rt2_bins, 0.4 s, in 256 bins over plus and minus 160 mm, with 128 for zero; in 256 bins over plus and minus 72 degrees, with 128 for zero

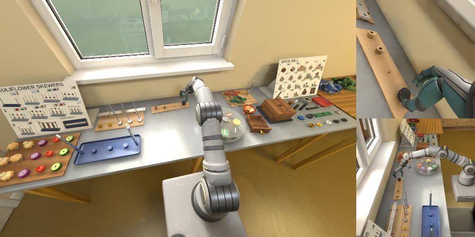R 683 -38 62, 0 -1 -100, 94 35 0, 43, tips 13 12 104, 18 67 106, 3 67 106. Base. Camera 17 143 634, 64 -13 -75, -20 -98 0

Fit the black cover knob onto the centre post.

0 128 127 125 128 128 128 120 128 128 128 128 128 128 128 128 128 128 128 128
